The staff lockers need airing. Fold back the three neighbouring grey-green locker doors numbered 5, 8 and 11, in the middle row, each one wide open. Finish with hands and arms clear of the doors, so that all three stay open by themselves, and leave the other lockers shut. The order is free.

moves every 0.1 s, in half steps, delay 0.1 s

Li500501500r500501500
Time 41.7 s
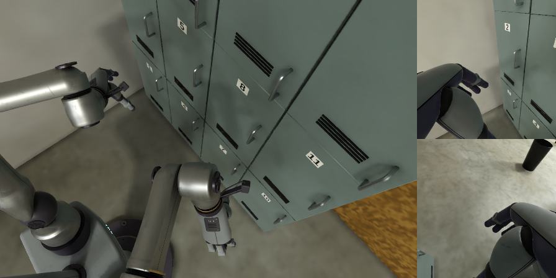C568 R524702275527592529507528404106t516488636i528615637m506616638r482616634 L444694369535590525554502416106t517512636i528385637m506384638r482384634

L509506506502500496500t500494501i499506501m500506500r501506500
L523514515506500491500t500489501i499511501m500512500r501512500
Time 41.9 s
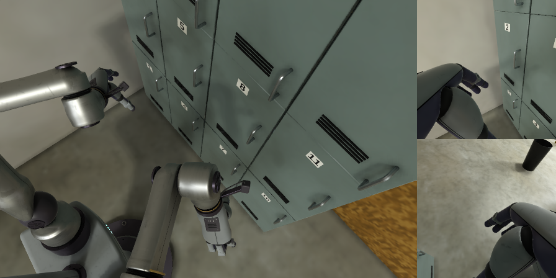C568 R524702275527592529507528404106t516488636i528615637m505616638r482616634 L444694369535590526554502416106t517512636i528386637m505385638r482385634

L543526529511500485500t500488501i499513500m500512500r501512500
L556536541514502478500t500488500i499511500m500512500r501512500
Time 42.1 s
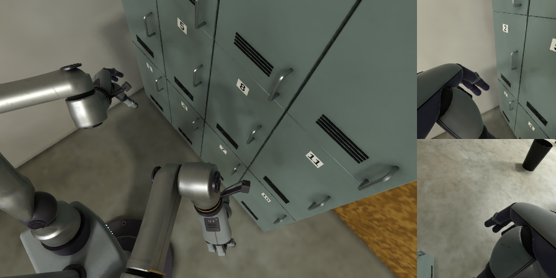C568 R524702275527592529507528404106t516488636i528615637m505616638r482616634 L448696372539588528555502416093t517503637i528394638m506393638r483393634

L565544547515502477500t500489500i499510500m500512500r501512500
L567548548514502478500t500489500i499511500m500512500r501512500
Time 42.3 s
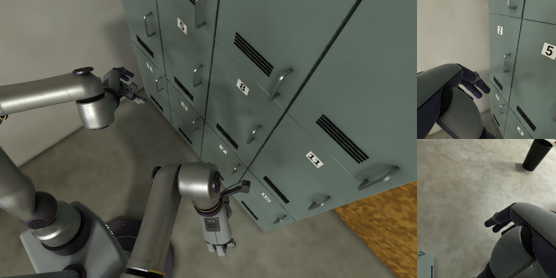C568 R524702275527592529507528404106t516488636i528615637m506616638r482616634 L455700377547582532554502416079t517496637i527401638m506400638r484400634

L564550548512504479500t500489500i499511500m500512500r501512500
L559552548509506481500t500490500i499511500m500512500r501512500
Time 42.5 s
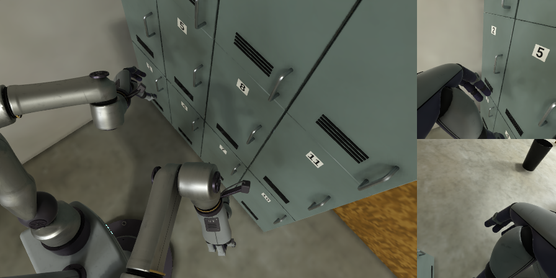C568 R524702275527592529507528404106t516488636i528615637m505616638r482616634 L462705382553577536553502416065t517490637i526409638m505408638r485408634

L561556547508506484500t500491500i500505500m500505500r500505500
L561558550508506484500t500498500i499505500m500505500r500504500
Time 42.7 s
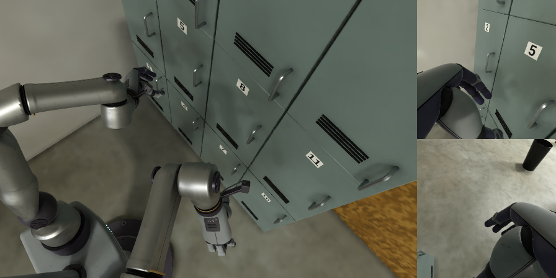C568 R524702275527592529507528404106t516488636i528615637m506616638r482616634 L469711387559572536551502414051t517483637i526415638m505416638r485416634

L558558550507506483500t500497500
L558560550506506484500t500499500m500501500
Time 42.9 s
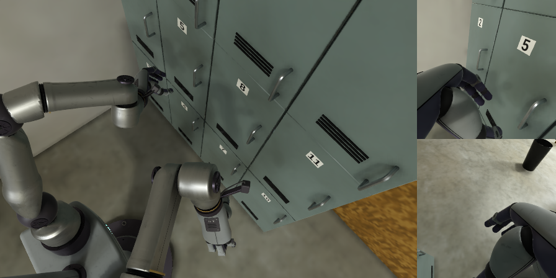C568 R524702275527592529507528404106t516488636i528615637m505616638r482616634 L476717393563568537549501413047t517481637i525417638m505418638r485417634

L550552543505506487500t500491498i500506499m500503499
L539540534505506489500t500498500i500502500m500501500
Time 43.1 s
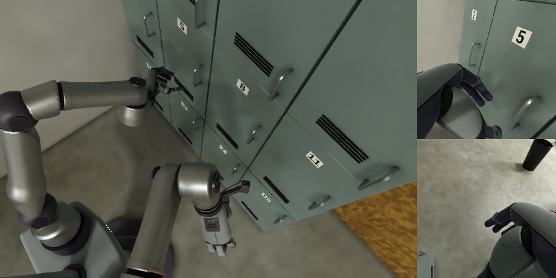C568 R524702275527592529507528404106t516488636i528615637m506616638r482616634 L482723398568564536547500412044t517480637i525419638m505418638r485418634

L522522521i500499500
L509508509m500499500
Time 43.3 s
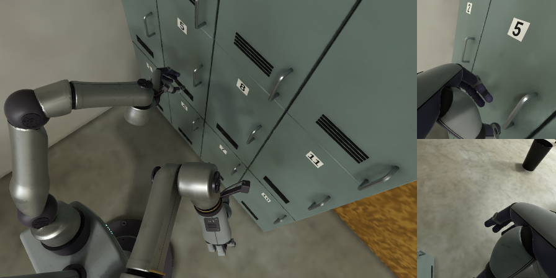C568 R524702275527592529507528404106t516488636i528615637m505616638r482616634 L486727401571561536545500411039t517476637i525421638m505420638r485418634

L501502502502500499500t500501500
L500500500
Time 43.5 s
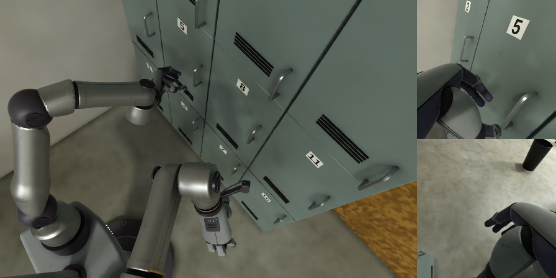C568 R524702275527592529507528404106t516488636i528615637m506616638r482616634 L486727402571561536545500411042t517478637i525419638m506419638r485418634

hold
hold
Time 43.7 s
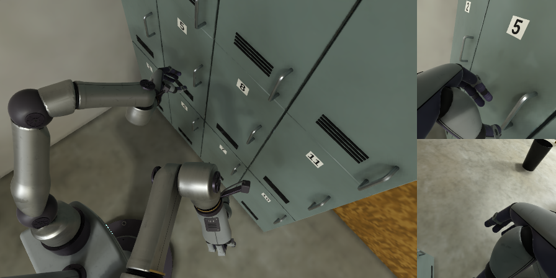C568 R524702275527592529507528404106t516488636i528615637m505616638r482616634 L486727402571560536545500411042t517478637i525419638m505419638r485418634

hold
L521506509
L543514519t500497500i500503500m500502500r500503500
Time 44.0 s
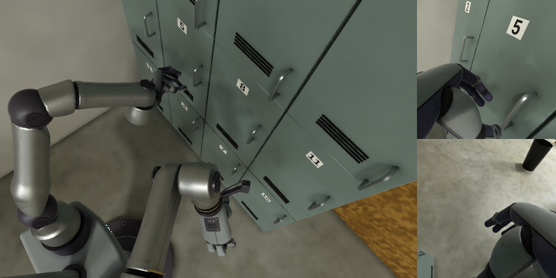C568 R524702275527592529507528404106t516488636i528615637m506616638r482616634 L486727402571560536545500411043t517478637i525419638m505419638r485418634

L552520522t500496500m500501500r500504500
L548518522t501489498i500506499m500503499r501506500
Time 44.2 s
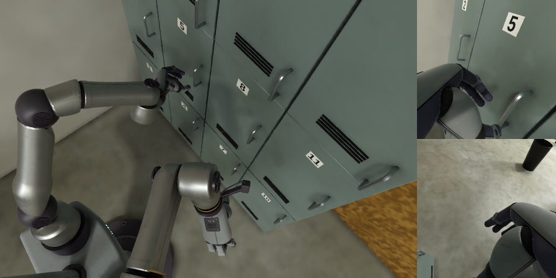C568 R524702275527592529507528404106t516488636i528615637m505616638r482616634 L491729404571560536545500411041t517478637i525420638m506419638r486419634

L541516520t500496500i500504500m500504500
L530512515t500494500i499509500m500509500r501508500
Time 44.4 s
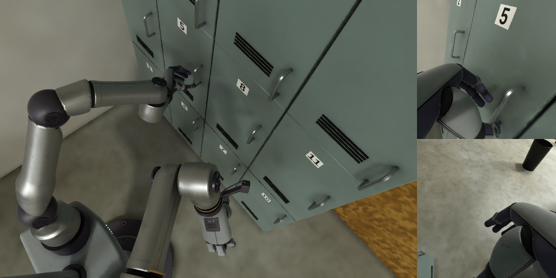C568 R524702275527592529507528404106t516488636i528615637m506616638r482616634 L496731406571560536545500411035t517473636i525423638m505421637r486422634

L520508510t499492501i499511500m500510501r501512500
L511504505502500499500t500490500i499511500m500511500r501511500
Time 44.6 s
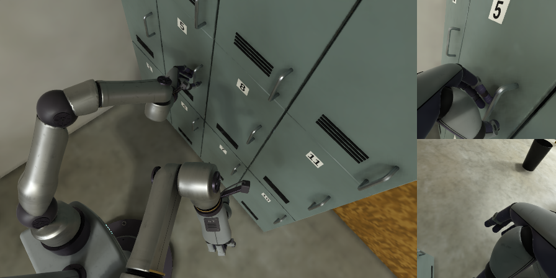C568 R524702275527592529507528404106t516488636i528615637m505616638r482616634 L500732408571560536545500411028t517470636i524427638m506425637r486426634

L504500502t500492500i500505500m500505500r501506500
Lt500496500i500503500m500505500r500503500
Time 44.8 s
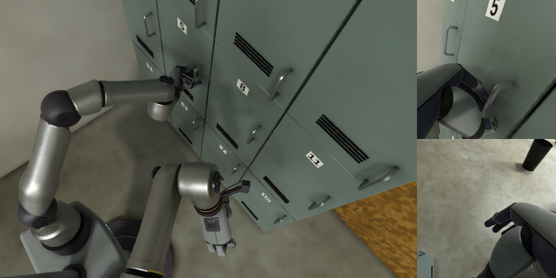C568 R524702275527592529507528404106t516488636i528615637m506616638r482616634 L501732409571560536545500411014t517464637i524435638m506432638r487435634

L500500500t500496499i500504499m500502500
Lt501487495i499510497m500505498
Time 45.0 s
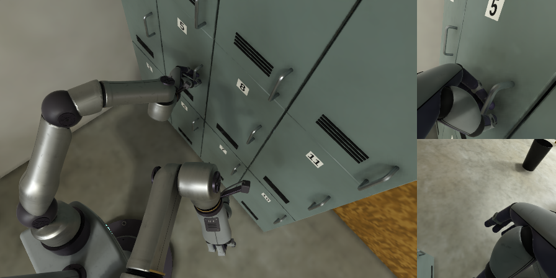C568 R524702275527592529507528404106t516488636i528615637m506616638r482616634 L501732409571560537545500411008t517460637i524437638m505435638r487437634

Rt500502501i500497501m500497500r500497500 Lt500497500i500503500m500504500r500503500
R506500501499496498500t500508501i499492501m500492500r501492500 L497500500t499503502i500502501m500504501r501506500
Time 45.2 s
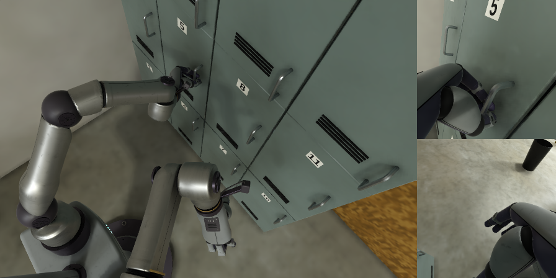C568 R524702275527592529507528404106t516488636i528615637m506616638r482616634 L501732409571560537545500411000t517456635i523441637m505437637r487437634

R511498502498490497500t500511501i499489501m500488500r501488500 L493500497499502498500t499506502i500502501m500498501r500503500
R517496503495486493500t500513500i499490500m500488500r501488500 L484500492500508497500t500496498i500502499m500501499r500503499
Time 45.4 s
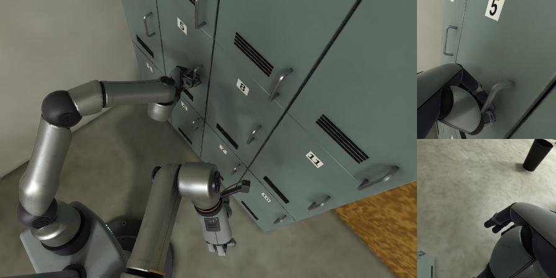C568 R525702275527592529508528404104t517491637i528611638m506612638r483612634 L501732409571560537545500411000t517457636i523442638m506439638r487439634

R520496503493482493500t500511500i499491499m500488500r501489500 L472500485502512496500t502482493i499508496m500505497r500505498
R521496505493480493500t500511500i499491499m500488500r501489500 L456500480502516496500t504471487i499515492m500511495r500505498
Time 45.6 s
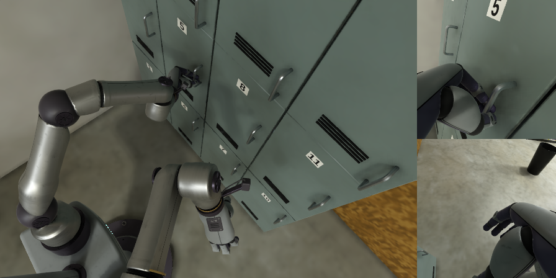C568 R526702275527592529514526404087t517500637i527603639m505604638r483604634 L500732408573559535543500410002t516458637i523443638m505437638r488441634

R521496505494480492500t500513500i499490500m500488500r501489500 L440498474501522494500t504470486i499516492m500512494r500504498
R521494505494480492500t500512500i499488500m500488500r501488500 L427498474501526494500
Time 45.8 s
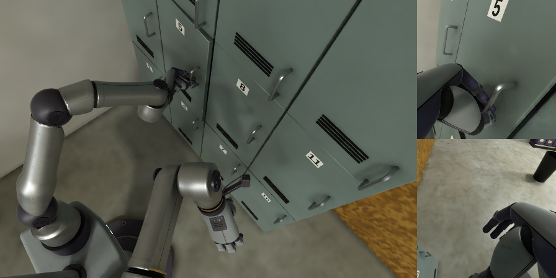C568 R529702276528592528522522405074t517507637i527597638m506596638r484597634 L496732406576558531537500407000t517456636i523444637m506438638r488444633

R522494504493480493500t500510500i499488500m500489500r501489500 L422498477501528494500
R522494504493480493500t500502500i499494500m500495500r500495500 L421498483500526497500
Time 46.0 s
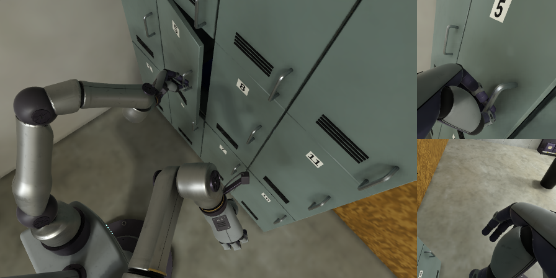C568 R531701276528592528530520407058t517515637i526590638m505588638r485589634 L489732402579556524528500404000t517455636i523445636m505439638r488444633

R522496506494480492500t500502500i500495500m500497500r500496500 L425498488499522498500
R522496506493482490500t500503500 L428498492499518498500
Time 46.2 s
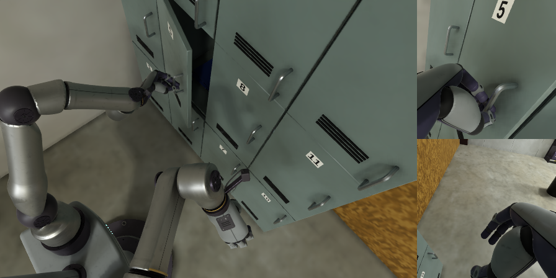C568 R534700277528592528537516409048t517519637i525584638m505583638r485584634 L480732400582555515518501402000t517455636i523445636m505439638r488444633

R522494506491480491500t500499500i500499500 L429498497498516501500
R523494505493480493500t500505499i500496499m500497499 L431498500500514503500
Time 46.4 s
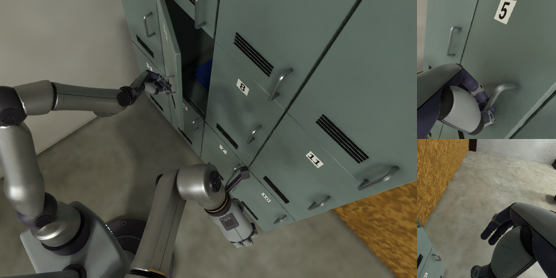C568 R536700277529592527544512411046t517520637i525582638m506582638r485582634 L473732398583555509510500401000t517455636i523445636m505439638r488443633

R523494505494480492500t500502500i500499500m500499500 L434498503500512503500
R522494506493480493500t500505500i500498500m500499500 L434498508498510504500
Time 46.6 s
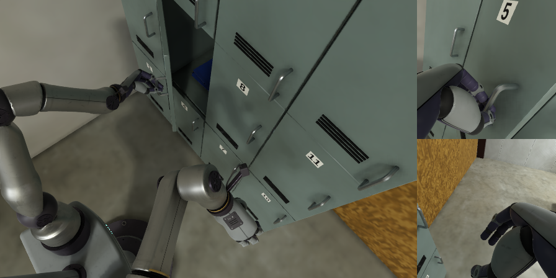C568 R539699278529592527551508415044t517520637i525581638m506581638r485582634 L465733398583556504505501400000t517455636i523445636m505439638r488443633

R521494505493480493500t500499500i500501500m500501500 L435498512499508506500m500511495
R522494506493480493500t500499500i500501500 L437498515499508506500
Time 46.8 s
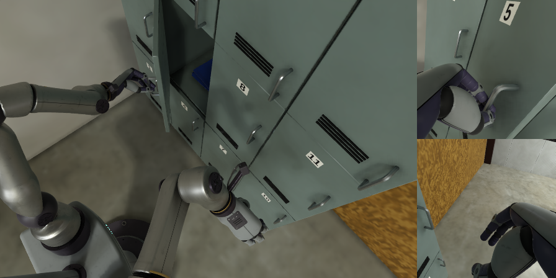C568 R541698279530592526558504419041t517523637i525580638m505580638r485582634 L458733398582558500500500400000t516455635i523445636m506439638r488443633

R522494506493482493500 L441498518499506506500t504471486i499513494
R522494506493482493500 L441498520501502504500
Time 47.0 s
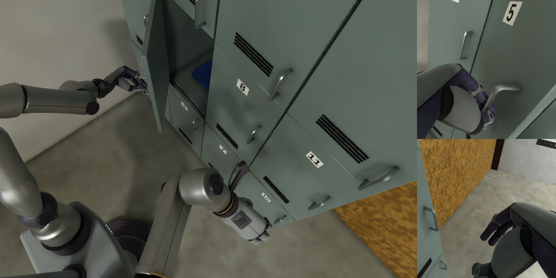C568 R543698279530592526564501423042t517522637i525580638m505581638r485582634 L451733399580560498497500400000t516455635i523445636m506440638r488443633

R522494504493480493500 L440498523501502504500r500504498
R521494505493480493500 L441498528501502504500
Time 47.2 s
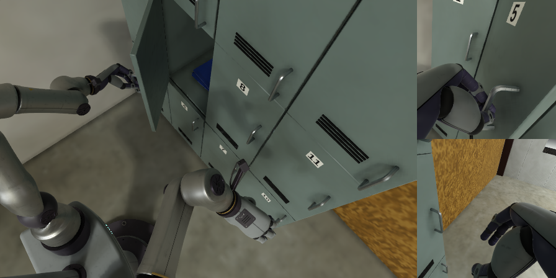C568 R546697280531592525569497428042t517522637i525581638m505581638r485582634 L445733401579561497496500400000t516455635i523445636m506440638r488443633

R521494505493480493500 L442498532501502504500i499514494
R522494506491480491500 L441498535499502506500t504472487
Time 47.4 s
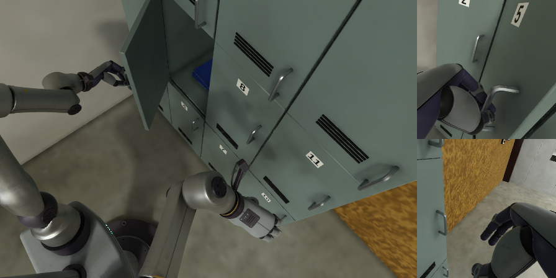C568 R548697281531592525574493434042t517522637i525581638m506581638r485582634 L438733404578563496495501400000t516454635i523445636m506440638r488443633

R522494506491482491500 L444496538
R520496508491482494500 L444498542500502503500m500510495
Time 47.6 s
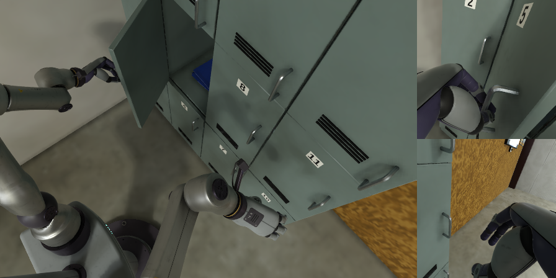C568 R551696281532592524579488440042t517522637i525581638m506581638r485582634 L431733407576565496494501400000t516454635i523445637m505441638r488442633

R519496506491480494500 L443498548501504504500t505472487i499515493
R521494505493480493500 L445496554501506504500
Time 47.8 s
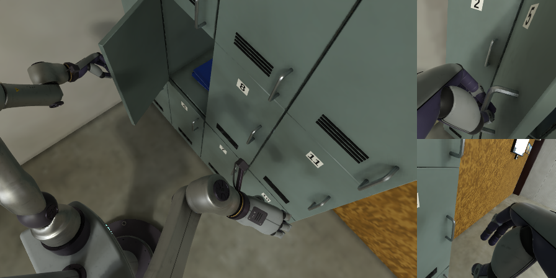C568 R553695282533592523583484446042t517522637i525581638m505581638r485582634 L425733412575566495493501400000t515454635i523445637m506441638r488442633

R521494505493480493500 L444496560499508506500i499516492
R519494506491480494500 L444496570500512507500t505471486
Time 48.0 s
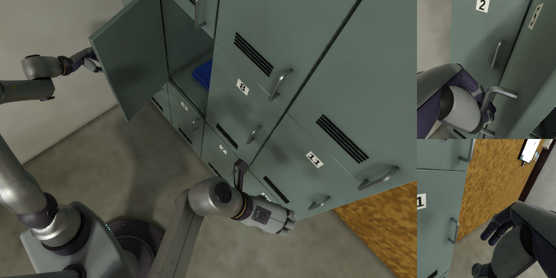C568 R555695282533592522586480453042t517522637i525581638m506581638r485582634 L419733417574567494490501400000t515453635i523445637m506441637r488442633

R518496504491480494500 L448498574500512507500
R520496503493480493500 L457498570500510507500
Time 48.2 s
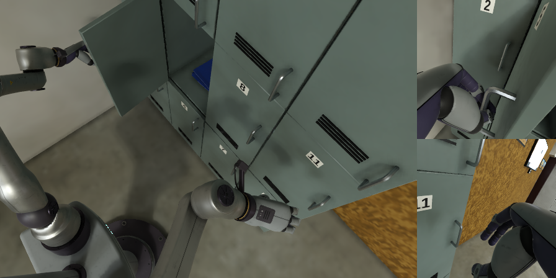C568 R557694283533592522589477460042t517522637i525581638m506581638r485582634 L413733424571570490486501401000t515453635i523445637m505442638r488441633

R520496503493482493500 L468498558500508507500t504478490i499512494m500506496r500505498
R515496504494486495500 L477498544502506506500t501493497i500504498m500502499r500502499
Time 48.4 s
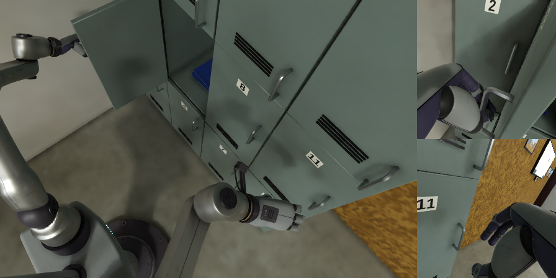C568 R559694284534592521591473468042t517522637i525581638m505581638r485582634 L408733432569572487482500402000t515452635i523445637m506441638r487441634

R510498503495490496500 L484498529501504504500t500501500i500500499m500500499r500500499
L489498513t500502500i500499500m500499500r500500499
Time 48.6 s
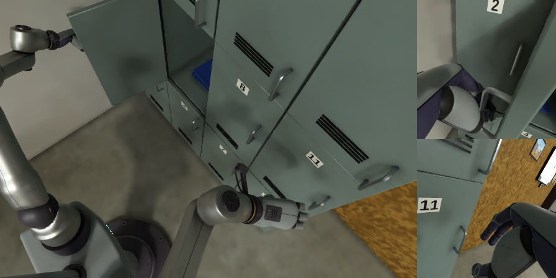C568 R561693284535591521592471474042t517522637i525581638m506581638r485582634 L406733437566573486479500402000t515452635i523444637m505440638r487440634

R501500502500498500500 L495500503t500502500i500499500r500499500
Lt500502500i500498500m500500499r500498500
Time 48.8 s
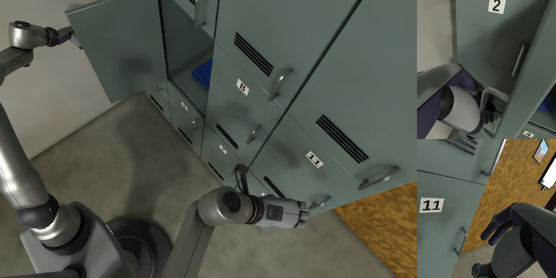C568 R562693284535591520592470477042t517522637i525581638m505581638r485582634 L404733439566574485478500402000t514454635i523443637m506437639r487439633

Li500499500m500501498
R502500499499500498500 L500500500t501502500i500498500m500500498r500498500
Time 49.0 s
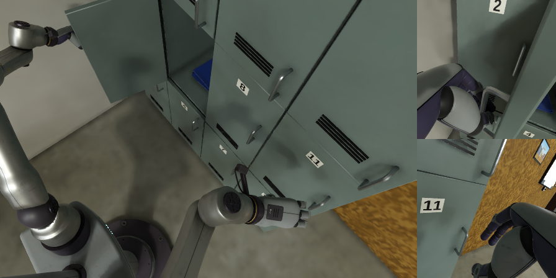C568 R562693284535591521593470477042t517522637i525581638m505581638r485582634 L404733439566574485478500402000t514455635i523442637m505436639r487438634

R506498501496494498500 L500498503t501509501i501491501m500495498r499492500
R510498503495488496500 L497496507t501510501i501490501m500493498r499492500
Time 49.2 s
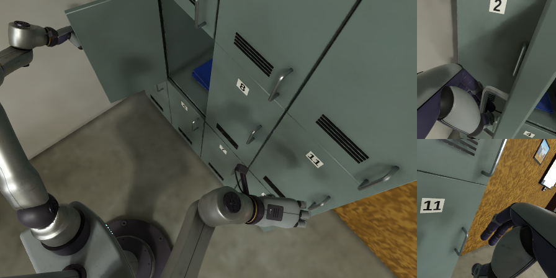C568 R562693284535591520592469477042t517522637i525581638m505581638r485582634 L404733439566574485478500402002t514456635i523441637m505435638r487437633

R517496503491482494500 L494490509502500499500t501508501i501492500m500494499
R521496505490478493500 L487484509i500496500m500498501
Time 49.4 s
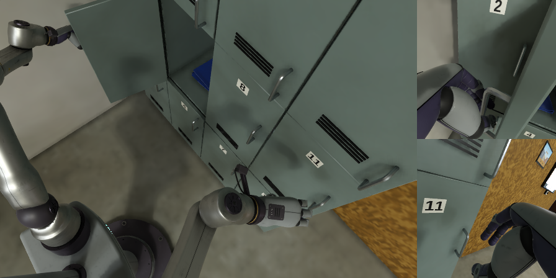C568 R563693285535591520593468482042t517522637i525581638m506581638r485582634 L404732440566574485478500402014t515463636i524434638m506431637r487431634

R522498506489474491500 L477470512503498500500
R521498505487474492500 L466464507m500501501
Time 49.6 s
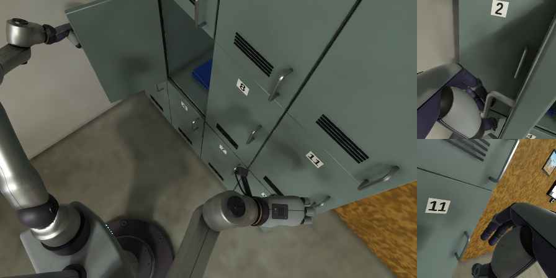C568 R565693285536591519593465491042t517522637i525581638m506581638r485582634 L403730441566574486478501402020t516466636i524431638m506428637r486429633

R520498503487474492500 L460484482502494499500t501501500
R521498505489474491500 L457512454502488496500
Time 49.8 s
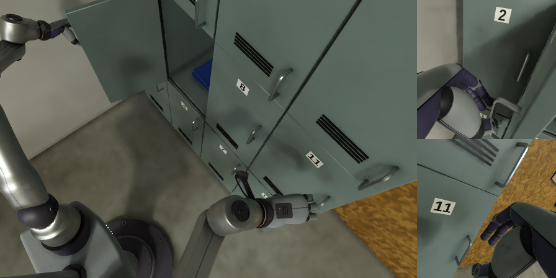C568 R568692286537591518592462502042t517522637i525581638m506581638r485582634 L399726442566574487479502402020t516466636i524430638m506429638r486429633

R521500502489474491500 L456526428503484498500
R520500503489476491500 L458534417504482499500t500504500i500496500m500497500r500497500
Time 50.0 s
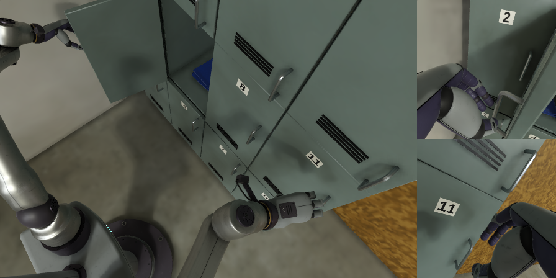C568 R570692286539591517590459513042t517522637i525581638m506581638r485582634 L394727437567573491483503401021t516467636i524430638m506429638r486429633

R518502502489476491500 L470534413504482499500t500509500i501491500m500491500r499491500
R518502504487474492500 L483536414502482499500t500510500i501490500m500490500r499490500
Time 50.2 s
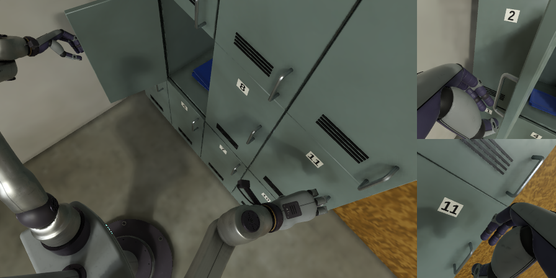C568 R572692286540590517587457523042t517522637i525581638m506581638r485582634 L390731428568573497490505401023t517468636i524429638m506429638r486429633

R518502502486474490500 L502534417502484499500
R517504503487474489500 L522530428502486499500
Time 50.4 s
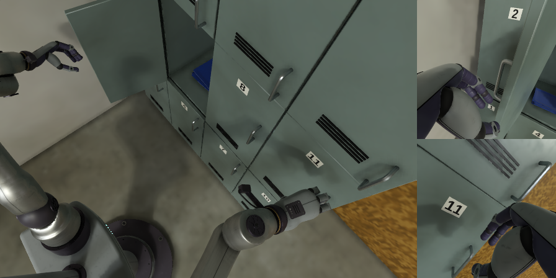C568 R574692287541590516583456534042t517522637i525581638m506581638r485582634 L388734419569572503498506400036t516475636i525422638m506421638r486421634

R516506501489476491500 L540526442502490499500
R516506501489476491500 L551522454499492498500
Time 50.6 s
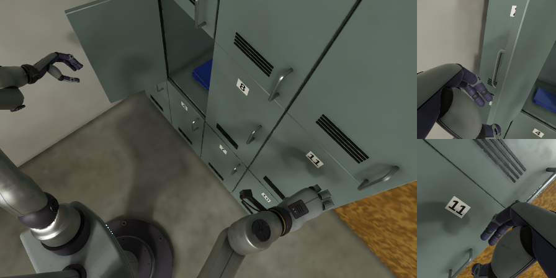C568 R576693287544589515577454544042t517522637i525581638m505581638r485582634 L390738412570571508503507400042t516477636i525419638m505419638r486419634

R514506502487474489500 L560518464498494497500
R514508500487474489500 L566516468499496496500
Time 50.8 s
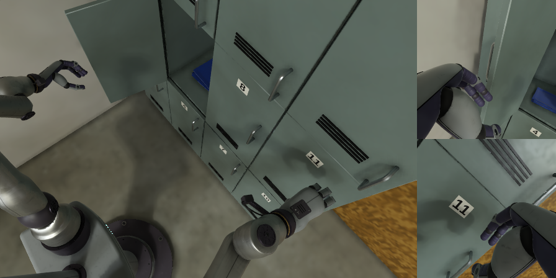C568 R577693287545588515571454553042t517522637i525581638m505581638r485582634 L395740407570571510507508401042t516478636i525419638m505419638r485419634

R513510501489476491500 L567514477499498496500
R514510500489476491500 L570510482499498496500
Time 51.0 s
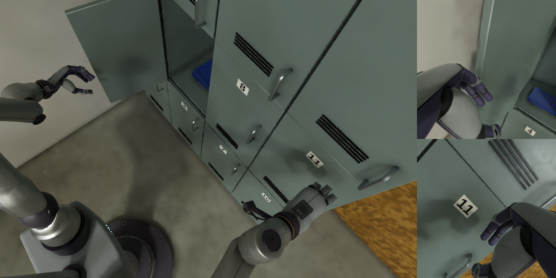C568 R579694287547587515564454562042t517522637i525581638m505581638r485582634 L402742403571569511509507401042t516478636i525419638m505419638r485419634

R512510499487474489500 L573508482499498496500
R510512497489474488500 L578508481499498496500
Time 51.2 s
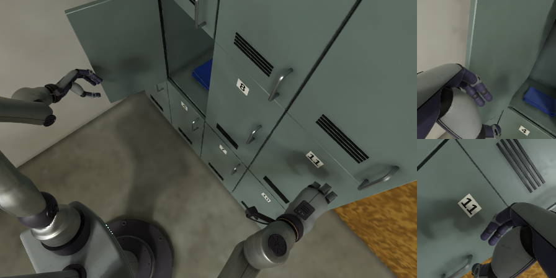C568 R581695287549586516556455569042t517522637i525581638m505581638r485582634 L410743401572568512510507401042t516478636i525419638m505419638r485419634

R510514497489476488500 L579506480499496496500
R510514497490476490500 L581504479499496496500
